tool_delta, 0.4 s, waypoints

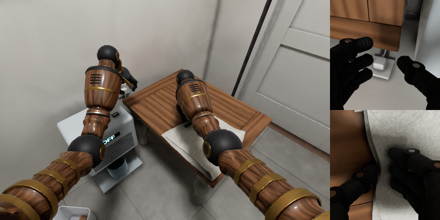R 111 629 538, 12 98 -13, 65 -18 -74, 12, tips 0 -17 146, 23 13 147, 0 13 147, -23 13 148. L -190 513 645, 7 93 35, -75 28 -60, 30, tips 0 25 145, 23 -23 146, 0 -23 147, -23 -23 146. Head 3 46. Camera 1104, 0 72 70, 100 0 0

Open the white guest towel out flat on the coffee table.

R500502502500500500488t500503499i500491500m500490500r500489499 L500500500500500500499t500499499i500500500m500501499r500499500
